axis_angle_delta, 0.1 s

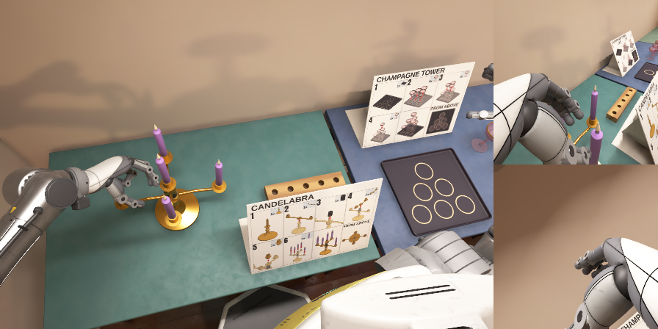R 317 -593 558, 86 51 -11, 51 -80 30, 104, tips 9 -10 133, 25 112 135, 7 113 135, -11 113 131. L 523 190 403, -40 -36 -84, -64 77 -2, 40, tips 14 -23 134, 26 -79 136, 7 -79 135, -11 -44 71. Base. Camera 185 170 1123, 36 -28 -89, -50 -86 7

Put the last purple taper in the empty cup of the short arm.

right position: 0.0 0.0 0.0; rotation: -0.58 -0.81 -0.05 0.1
left position: -0.2 4.2 2.2; rotation: 0.17 0.23 -0.96 0.3; gripper: 3.9; thumb: 0.1 -0.1 0.0; ring: 0.0 0.0 0.0
base: 0.0 0.0 0.0
